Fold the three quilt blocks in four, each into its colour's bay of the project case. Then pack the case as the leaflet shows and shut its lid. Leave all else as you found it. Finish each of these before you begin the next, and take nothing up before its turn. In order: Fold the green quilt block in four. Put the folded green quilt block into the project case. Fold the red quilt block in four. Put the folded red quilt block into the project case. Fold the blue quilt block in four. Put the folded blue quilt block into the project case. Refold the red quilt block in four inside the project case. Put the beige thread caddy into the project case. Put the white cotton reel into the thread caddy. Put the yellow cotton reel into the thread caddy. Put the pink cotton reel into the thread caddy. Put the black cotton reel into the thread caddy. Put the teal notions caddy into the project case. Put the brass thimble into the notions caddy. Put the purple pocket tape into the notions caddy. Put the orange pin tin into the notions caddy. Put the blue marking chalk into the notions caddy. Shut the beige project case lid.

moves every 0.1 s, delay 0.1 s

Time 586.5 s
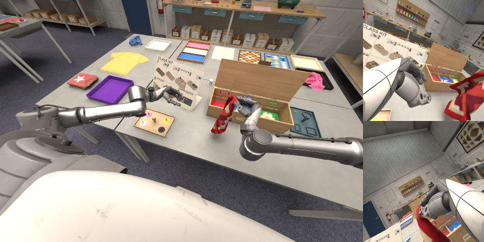C554 R566599352461519590582462544000t517543635i522556636m507551635r488552631e640570268 L499623375582553478475500403036t514475634i525423635m507423635r489423632e378588311 E520554

Rt503526489
Rt503526489
Rt503526489
Rt503526489
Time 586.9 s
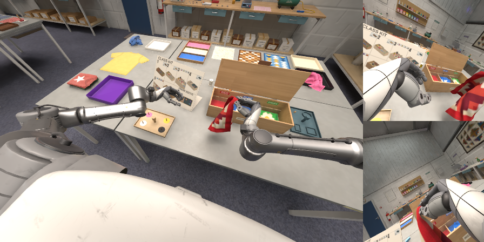C554 R566599352461519590582462544000t517543635i522556636m507551635r488552631e640570268 L499623375582553478475500403036t514475634i525423635m507423635r489423632e378588311 E520554

Rt503526489
Rt503526489
Rt503526489
Rt503526489
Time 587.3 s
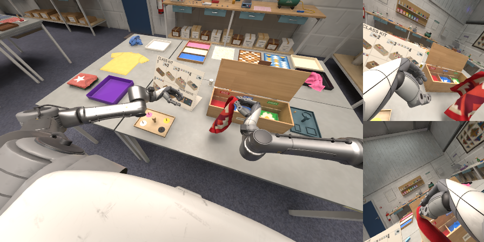C554 R566599352461519590582462544000t517543635i522556636m507551635r488552631e640570268 L499623375582553478475500403036t514475634i525423635m507423635r489423632e378588311 E520554

Rt503526489
Rt503526489
Rt503526489
Rt503526489
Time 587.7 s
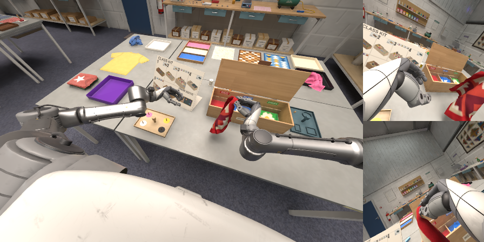C554 R566599352461519590582462544000t517543635i522556636m507551635r488552631e640570268 L499623375582553478475500403036t514475634i525423635m507423635r489423632e378588311 E520554

Rt503526489
Rt503526489
Rt503526489
Rt503526489
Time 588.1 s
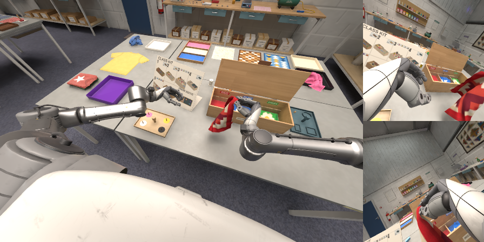C554 R566599352461519590582462544000t517543635i522556636m507551635r488552631e640570268 L499623375582553478475500403036t514475634i525423635m507423635r489423632e378588311 E520554

Rt503526489
Rt503526489
Rt503526489
Rt503526489
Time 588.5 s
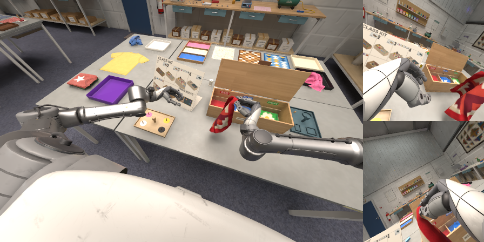C554 R566599352461519590582462544000t517543635i522556636m507551635r488552631e640570268 L499623375582553478475500403036t514475634i525423635m507423635r489423632e378588311 E520554

Rt503526489
Rt503526489
Rt503526489
Rt503526489
